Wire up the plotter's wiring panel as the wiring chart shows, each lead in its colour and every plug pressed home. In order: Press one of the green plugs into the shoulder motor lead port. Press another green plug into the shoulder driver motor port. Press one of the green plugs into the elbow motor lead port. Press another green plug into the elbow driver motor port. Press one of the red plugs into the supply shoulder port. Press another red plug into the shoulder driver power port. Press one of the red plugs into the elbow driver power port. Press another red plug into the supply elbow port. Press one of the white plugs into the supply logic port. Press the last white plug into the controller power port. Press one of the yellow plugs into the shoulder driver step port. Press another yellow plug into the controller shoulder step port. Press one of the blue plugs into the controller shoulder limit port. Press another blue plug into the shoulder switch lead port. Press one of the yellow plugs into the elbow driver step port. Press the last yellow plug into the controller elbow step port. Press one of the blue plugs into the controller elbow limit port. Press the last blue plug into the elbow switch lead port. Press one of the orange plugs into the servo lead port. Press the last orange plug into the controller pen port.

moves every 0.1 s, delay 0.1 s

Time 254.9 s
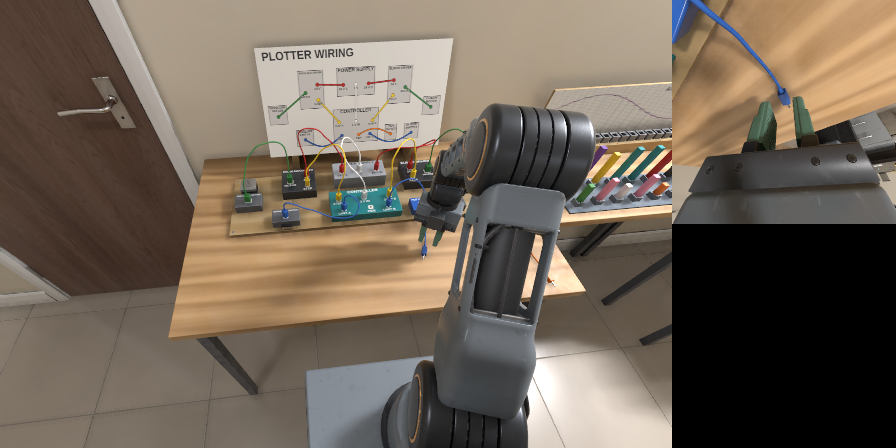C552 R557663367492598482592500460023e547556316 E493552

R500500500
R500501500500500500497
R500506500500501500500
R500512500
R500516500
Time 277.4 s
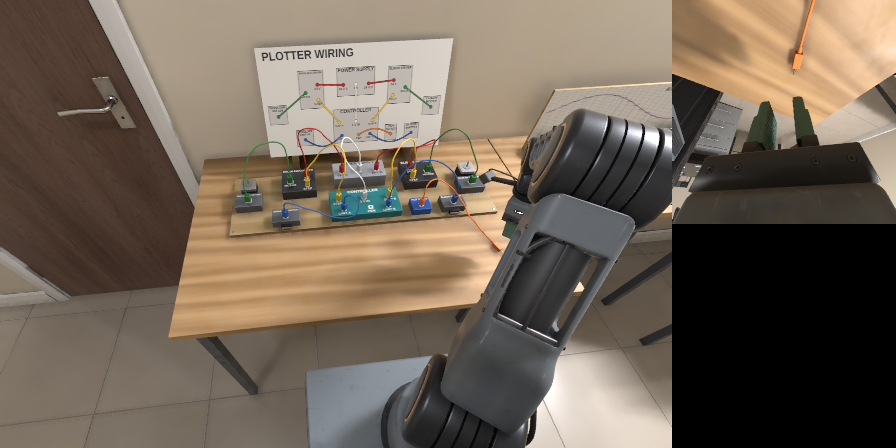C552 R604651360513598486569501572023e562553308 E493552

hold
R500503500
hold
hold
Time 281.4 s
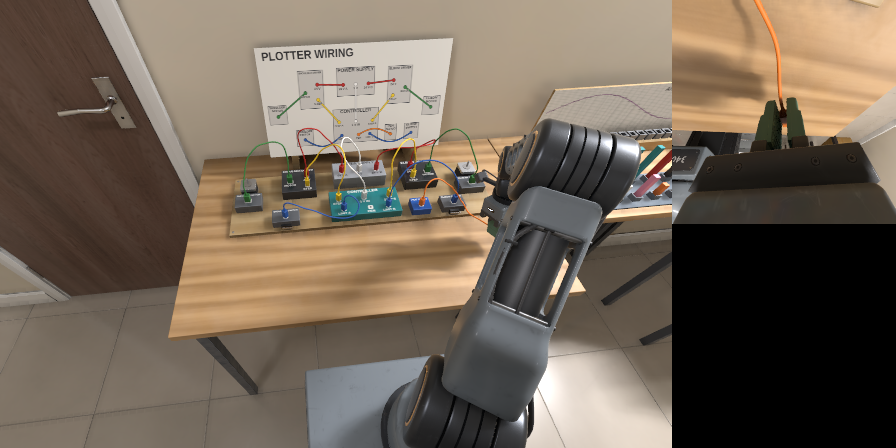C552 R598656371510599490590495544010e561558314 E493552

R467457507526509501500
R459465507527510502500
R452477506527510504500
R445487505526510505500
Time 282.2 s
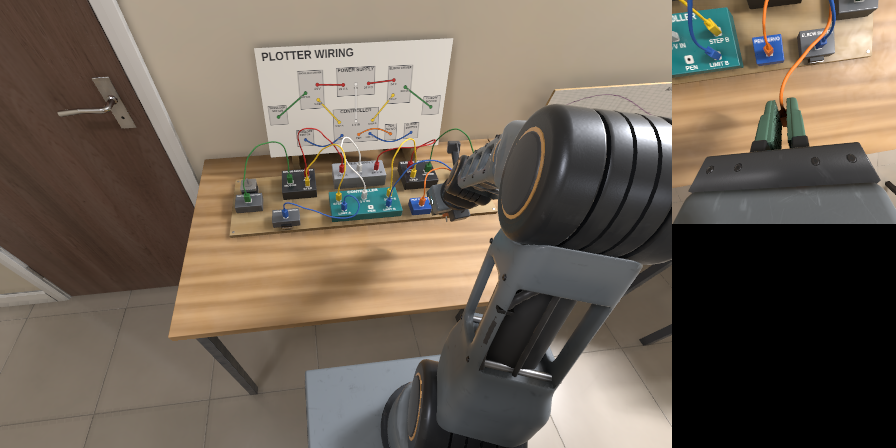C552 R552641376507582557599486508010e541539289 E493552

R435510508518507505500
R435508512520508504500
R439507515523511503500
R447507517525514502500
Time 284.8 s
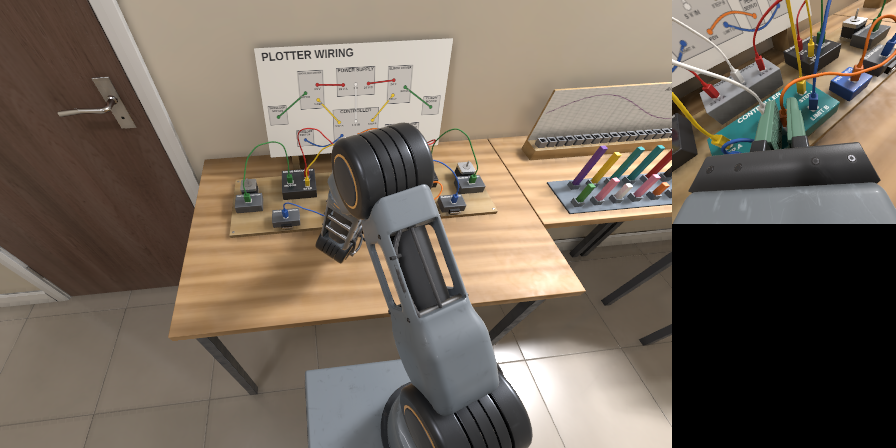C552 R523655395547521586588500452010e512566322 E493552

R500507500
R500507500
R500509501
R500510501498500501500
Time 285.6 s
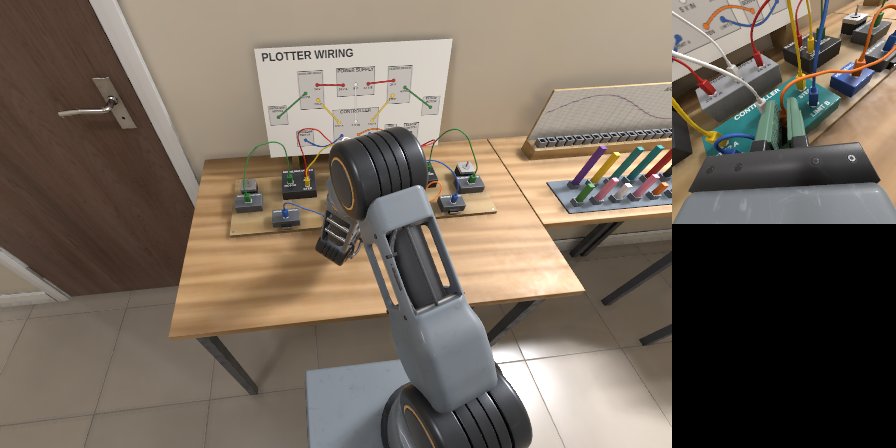C551 R523657396547520586587501452010e511569324 E493552

hold
R500506500498499501500
R500502500499500500513
R500501500
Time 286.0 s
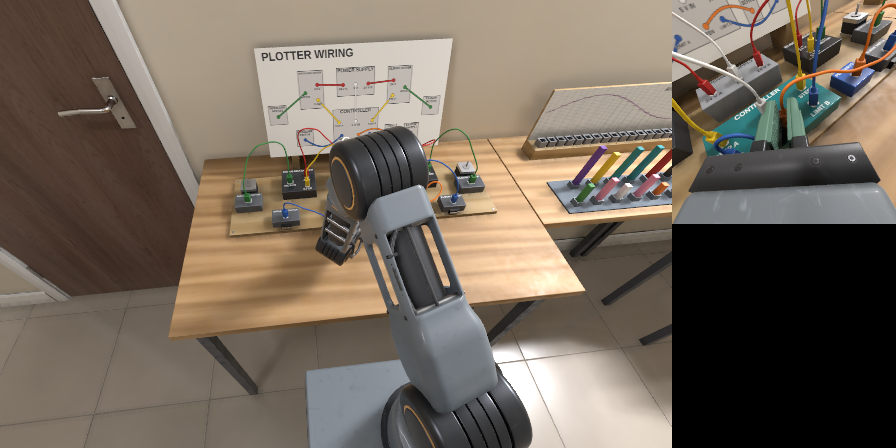C552 R523657395548520586587500451010e511568323 E493552

hold
hold
hold
hold
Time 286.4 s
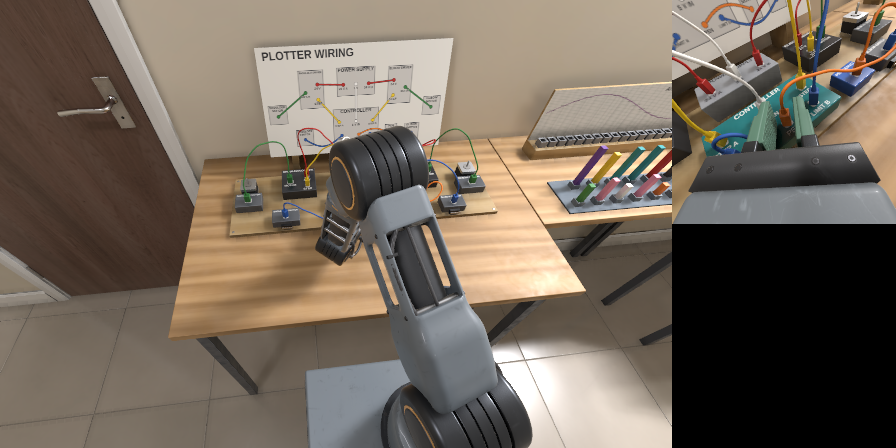C552 R523657395547521585587500451023e511568323 E493552

R499499500
R497499496
R495498491
R490495482
R486491475501500500540
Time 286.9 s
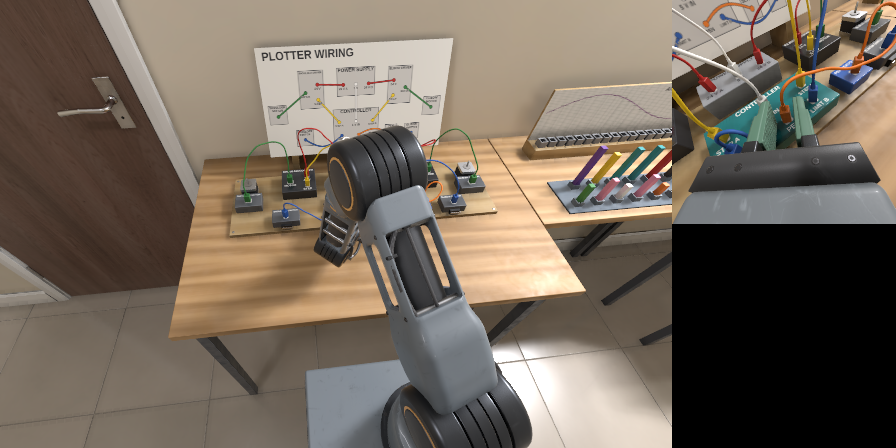C552 R521657392547521585587500451023e510566321 E493552

R482486467501500500540
R481481464500500500540
R484472469500500500540
R488463477500500500540
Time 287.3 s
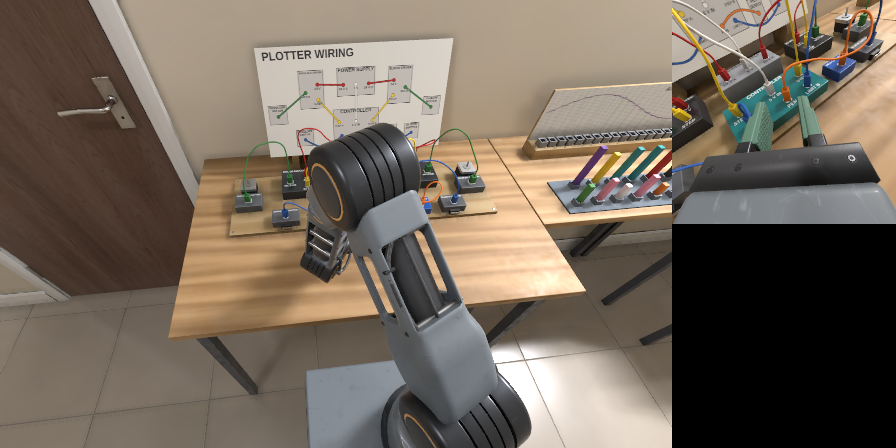C552 R513648377547521586588501452047e506558310 E493552

R492457485500500500540
R494457490500500500538
R497463494
R498471497
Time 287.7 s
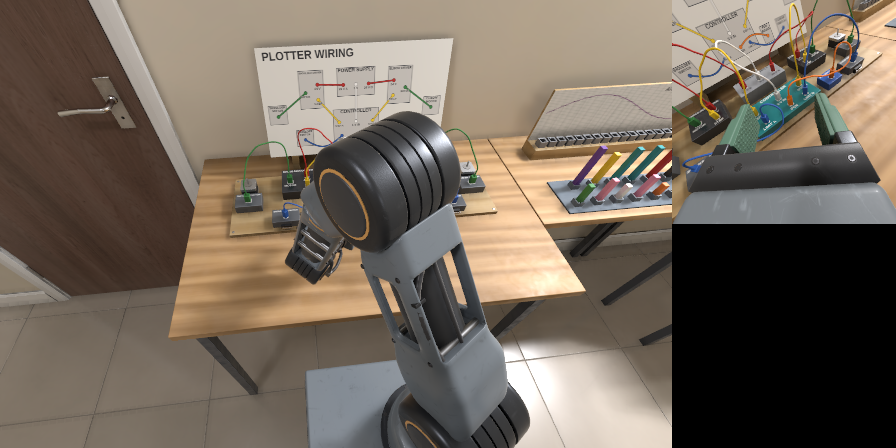C552 R510632372547521586588501452078e512546296 E493552

R499480498
R499488499
R500494500
hold
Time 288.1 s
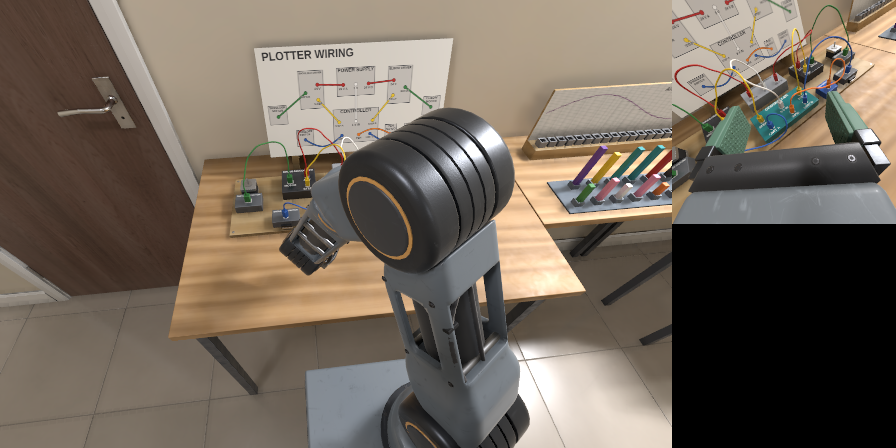C552 R510625371547521586588501452094e515543291 E493552

R500500500
hold
hold
hold
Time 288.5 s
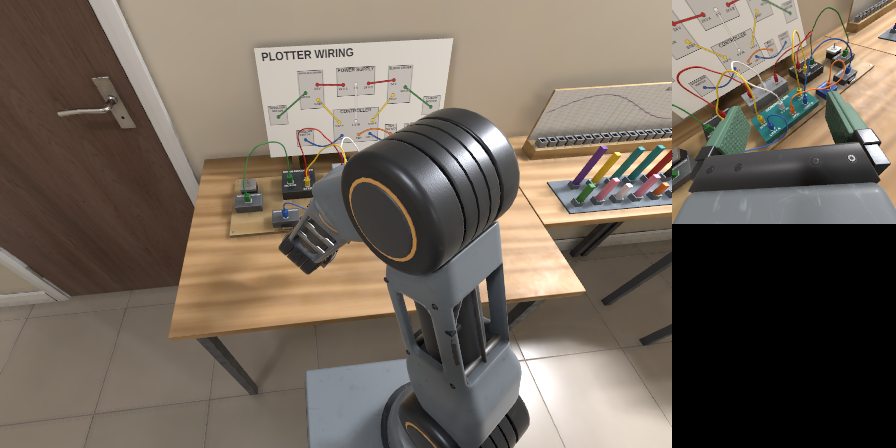C552 R510624371547521586588501452094e515543291 E493552

hold
hold
hold
hold
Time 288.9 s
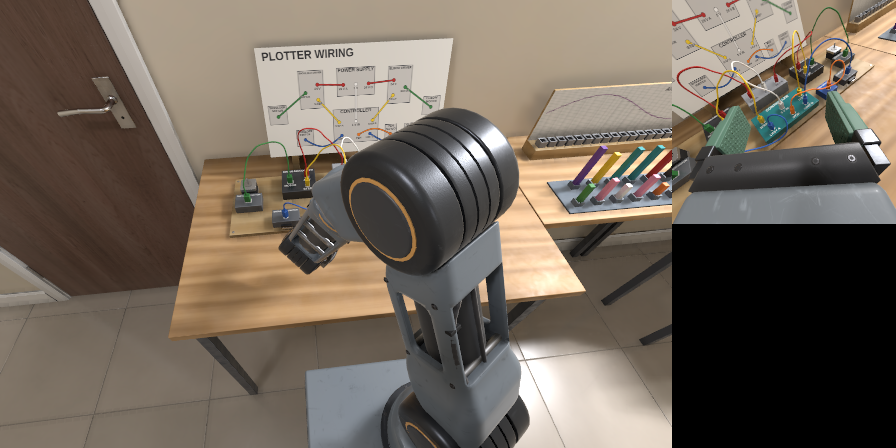C552 R510624371547521586588501452094e515543291 E493552

done
